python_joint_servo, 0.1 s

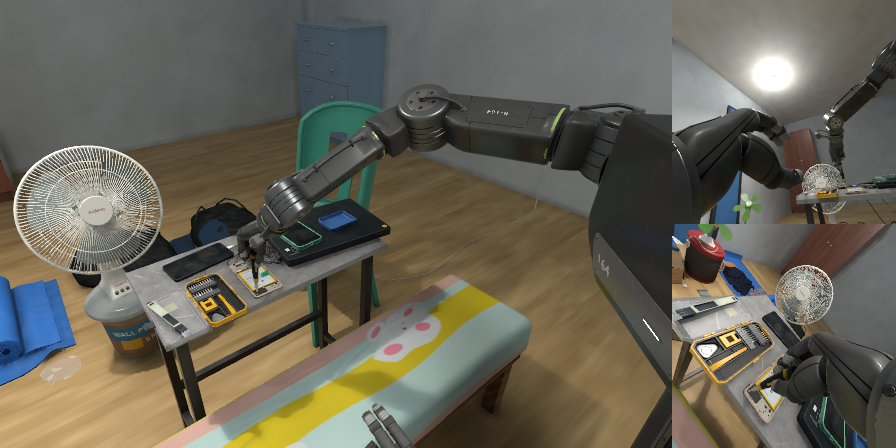R joints 93 32 -121 69 58 -55 88, 677 -271 98, 3 -5 -100, 87 -50 5, 5, tips 12 31 104, 20 48 105, 4 49 105, -8 36 46, -19 35 42. L joints -8 42 -37 108 26 38 26, 398 83 110, 53 -82 -18, -42 -7 -90, 41, tips 12 -13 105, 20 -66 106, 5 -66 105, -8 -34 55, -18 -33 50. Torso joints 553. Camera 416 414 602, 11 -86 -50, -99 -12 0
right.servo_j([1.622, 0.551, -2.107, 1.212, 1.008, -0.961, 1.529])
right.gripper.move(0.005)
right.move_thumb(0.012, 0.031, 0.104)
right.move_index(0.020, 0.048, 0.105)
right.move_middle(0.004, 0.049, 0.105)
right.move_ring(-0.008, 0.036, 0.046)
right.move_little(-0.019, 0.035, 0.042)
left.servo_j([-0.147, 0.726, -0.654, 1.893, 0.447, 0.667, 0.448])
left.gripper.move(0.041)
left.move_thumb(0.012, -0.013, 0.105)
left.move_index(0.020, -0.066, 0.106)
left.move_middle(0.005, -0.066, 0.105)
left.move_ring(-0.008, -0.034, 0.055)
left.move_little(-0.018, -0.033, 0.050)
torso.move(0.553)

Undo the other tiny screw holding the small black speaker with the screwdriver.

right.servo_j([1.628, 0.658, -2.111, 1.259, 1.061, -0.672, 1.135])
right.gripper.move(0.000)
right.move_thumb(0.014, 0.049, 0.096)
right.move_index(0.018, 0.038, 0.101)
right.move_middle(0.004, 0.040, 0.100)
right.move_ring(-0.008, 0.035, 0.047)
right.move_little(-0.018, 0.035, 0.042)
left.servo_j([-0.146, 0.725, -0.654, 1.894, 0.448, 0.664, 0.448])
left.move_little(-0.018, -0.033, 0.049)
